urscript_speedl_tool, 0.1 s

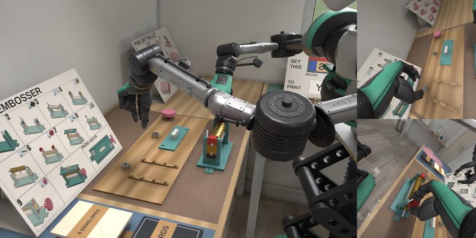R 147 445 985, -2 100 -2, -32 -3 -95, 17, tips 14 30 124, 24 61 126, 6 62 126, -10 42 56, -22 42 51. L -99 380 815, 0 100 0, 41 0 -91, 30, tips 15 -24 124, 23 -69 125, 6 -69 125, -10 -40 66, -21 -39 60. Base. Camera 1295, 0 42 91, 100 -1 0

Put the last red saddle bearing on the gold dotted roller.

speedl(in_tool([0.005, -0.001, -0.013, 0.00, 0.00, 0.00]), a=5) # right
rq_move(204) # right
set_thumb([0.000, 0.000, 0.000]) # right
set_index([0.006, 0.015, 0.002]) # right
set_middle([0.000, 0.019, 0.000]) # right
set_ring([0.000, 0.000, 0.000]) # right
set_little([0.000, 0.000, 0.000]) # right
speedl(in_tool([0.000, 0.000, 0.000, 0.00, 0.00, 0.00]), a=5) # left
rq_move(189) # left
set_thumb([0.010, -0.068, -0.010]) # left
set_index([0.000, 0.038, -0.010]) # left
set_middle([-0.010, 0.040, -0.010]) # left
set_ring([0.000, 0.000, 0.000]) # left
set_little([-0.002, -0.001, -0.010]) # left
set_base([0.000, 0.000, 0.00])
